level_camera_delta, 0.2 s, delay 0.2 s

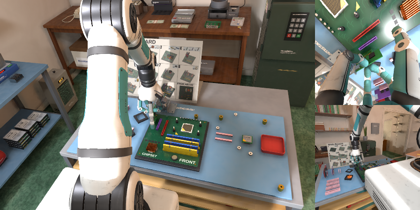R -91 705 776, 0 100 -2, -95 0 30, 6, tips 0 -11 132, 90 -29 145, 7 9 133, -7 9 133, -89 -29 145. Base. Camera 792, -7 65 75, 100 10 0

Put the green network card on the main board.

R501508499500500501494t500507494i501500500m496493494r505494494l500500500 B500500500
